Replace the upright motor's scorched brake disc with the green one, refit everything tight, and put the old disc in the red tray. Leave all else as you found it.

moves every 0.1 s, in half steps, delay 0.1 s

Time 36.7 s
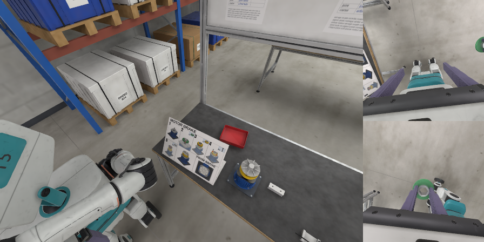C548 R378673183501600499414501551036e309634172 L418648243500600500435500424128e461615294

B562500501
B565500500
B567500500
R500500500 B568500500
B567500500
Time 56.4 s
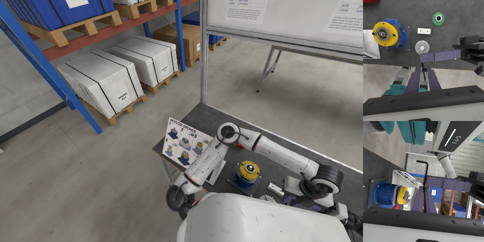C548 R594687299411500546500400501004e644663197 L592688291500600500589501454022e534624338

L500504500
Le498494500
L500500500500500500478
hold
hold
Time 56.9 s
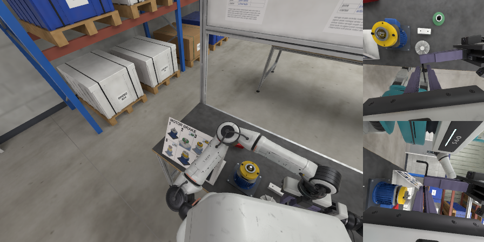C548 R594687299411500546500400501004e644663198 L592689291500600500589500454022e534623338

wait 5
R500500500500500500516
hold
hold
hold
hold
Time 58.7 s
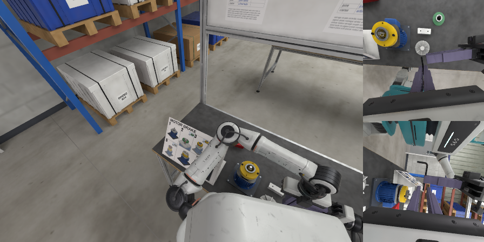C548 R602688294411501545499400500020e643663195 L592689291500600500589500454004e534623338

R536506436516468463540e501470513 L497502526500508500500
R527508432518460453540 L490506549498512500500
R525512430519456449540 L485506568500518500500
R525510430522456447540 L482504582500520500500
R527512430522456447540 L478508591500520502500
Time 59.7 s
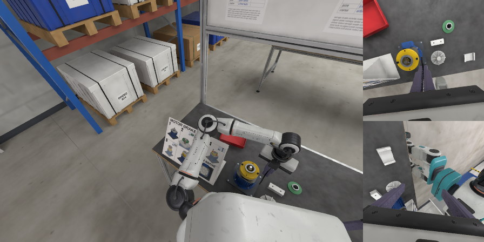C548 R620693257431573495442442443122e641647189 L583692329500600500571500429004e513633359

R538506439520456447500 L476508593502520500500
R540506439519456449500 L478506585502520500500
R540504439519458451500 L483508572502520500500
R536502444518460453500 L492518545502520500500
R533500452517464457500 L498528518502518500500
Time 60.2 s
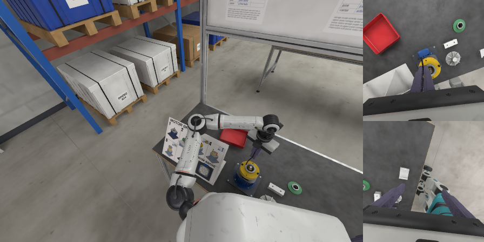C548 R631695240478597493454483413122e634649171 L578695352500600500556500417004e504638364

R526500465511474468500 L502530502500516500500
R515500479506484481500 L503526497500514500500
R506500491502492492500 L502516498
L500506498500502500500
R500500500500500500500
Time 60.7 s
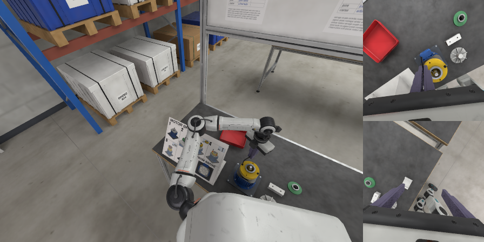C548 R636694234500600500469500405122e630653163 L578701353500600500546500411004e504641365

hold
L500500500500496500500
L497500505500482500500
L492502510500466500500
L486502516500452500500
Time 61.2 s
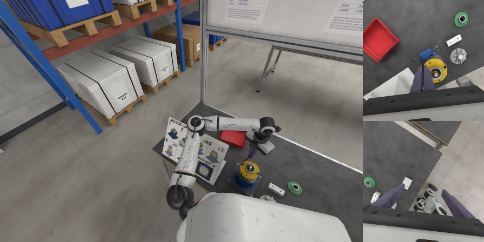C548 R636694234500600500469500405122e630653163 L577701353500600500554500416004e503641365

L484502515500448500500e479494504
L490504508500466500500e485492501
L495506503500488500500
L498508502
L500508500
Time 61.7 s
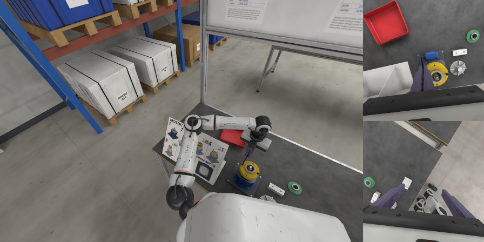C548 R636694234500600500469500405122e630653163 L575702356500600500576500435004e500640366

L500508500
L500508498
hold
hold
L493500505500478500500
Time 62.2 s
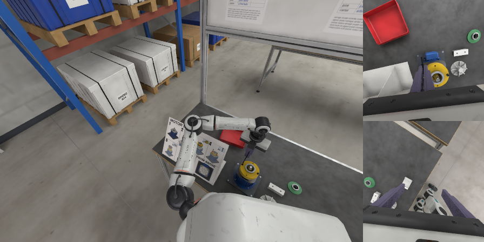C548 R636694234500600500469500405122e630653163 L575703356500600500576500435004e500640366

L481498510500452500500
L469498512500422500500
L457500511500398502500
L448500505498384502500e452488504
L446500495498382502500e453484500
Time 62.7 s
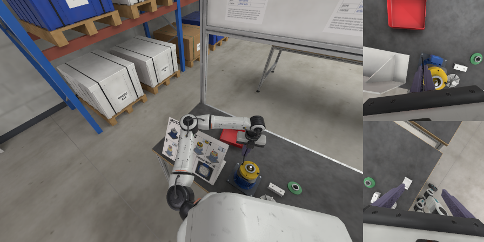C548 R636695234500600500469500405122e630653163 L569703359501600501598499482004e494640367

L453500482498384502500e457486499
L461500473500388502500e465490499
L467500464498388502500e474488497
L474500460498388502500e481482494
L485500454498388502500e493480492
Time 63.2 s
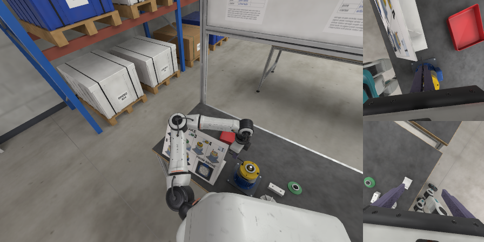C548 R636694234500600500469500405122e630653163 L555703353500600501551499586004e481635366

L494500452498388500500e502478492
L504500452498388500500e512474490
L514500452498388500500e523470487
L526500456498388500500
L533500462500388500500
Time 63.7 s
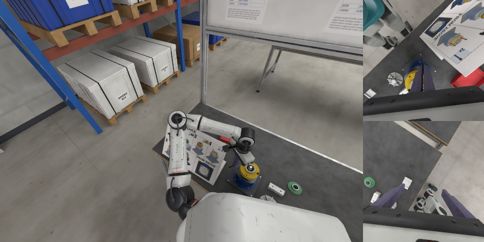C548 R636695234500600500469500405122e630653163 L555703340499600500449499586004e486627363

L541500472500388498500
L545500479500388498500e542468476
L547498490500388498500e542468474
L549500500500388498500e540472474
L547500510500388498500
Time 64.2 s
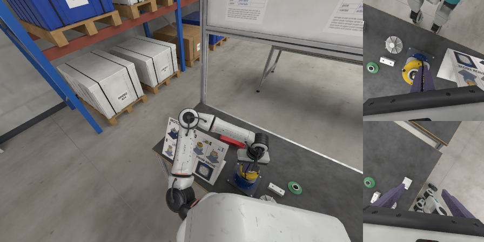C548 R636694234500600500469500405122e630653163 L567703334499600499400499496004e499619356

L543500517502390498500
L536500522502404498500
L524498522502426498500
L510498510502470498500
L498496498500508498500
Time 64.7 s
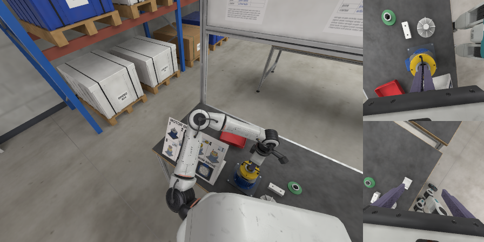C548 R636694234500600500469500405122e630653163 L576703338499600499437499422004e505616352

L497490495500516498500
L499486496500510500500
L495488495500518502500
L488492489500536500500
L475498484500568500500
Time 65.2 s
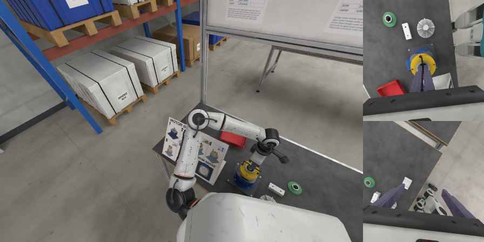C548 R636694234500600500469500405122e630653163 L575700337500600500425500433004e503616353

R500500500 L461500481500594500500
L455500488500608500500e462518523
L454500496500612500500e460520522
L454502506500614502500e458528526
L455502517500614502500e455534527
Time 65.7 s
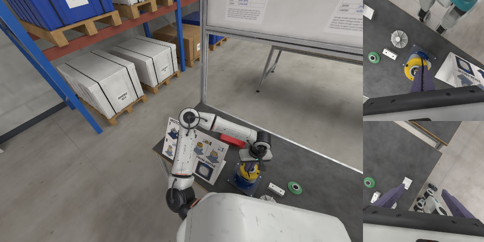C548 R636695234500600500469500405122e630653163 L564700334500600500402500521004e493622359

L459500528500614502500e456534525
L466500536500614500500e459534520
L475502540500614500500e468534518
L485502544500614500500e476534515
L496500548500614500500e487528512
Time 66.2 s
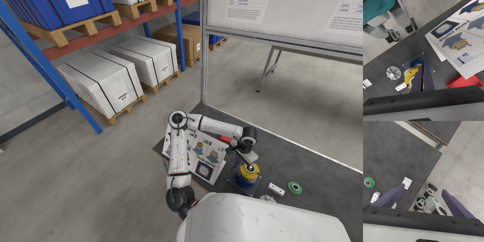C548 R636694234500600500469500405122e630653163 L555700343500600500474500597004e482631365

L506500548500614500500e498526510
L517500547502614500500e511518506
L526500542502616500500e522514505
L533500536500616500500e530514504
L541502527500614500500e536514504
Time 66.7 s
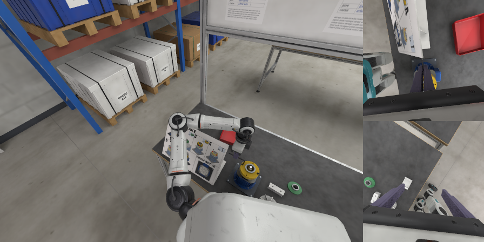C548 R636695234500600500469500405122e630653163 L558700355500600500566500575004e484636367

L545502518500614498500e543514501
L550500507500616498500e546510497
L550500496500616498500e548506494
L548500488502614498500
L541500478500614498500
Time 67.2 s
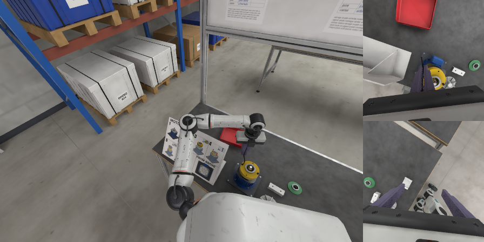C548 R636695234500600500469500405122e630653163 L572701358500600499594500465004e499640366

L537500469500612500500
L528500467500598500500
L516500471500578500500
L508500483500544498500
L503500495500514498500
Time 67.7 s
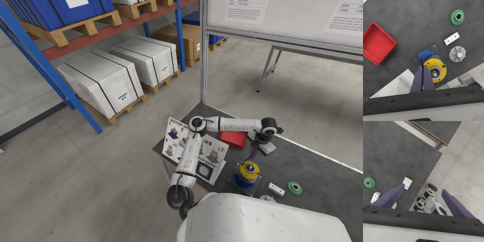C548 R636695234500600500469500405122e630653163 L579701351499600500532500405004e506642365

hold
hold
L497502497500506502500e496494499
L493504496500512502500
L495504497
